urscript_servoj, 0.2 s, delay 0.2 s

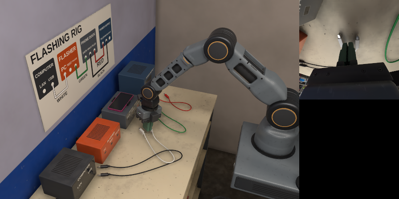R joints 1 45 95 7 36 28, 565 4 36, 7 7 -99, -56 -82 -10, 2. Torso joints 499. Base. Camera 207 938 871, 29 -77 -57, -94 -35 0
servoj([0.0203, 0.7916, 1.6526, 0.1264, 0.6281, 0.4830])
rq_move(250)
set_torso([0.499])
set_base([0.000, 0.000, 0.0000])

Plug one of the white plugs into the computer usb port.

servoj([0.0538, 0.8027, 1.6907, 0.2980, 0.5514, 0.3043])
rq_move(239)
set_base([0.000, 0.000, -0.0001])
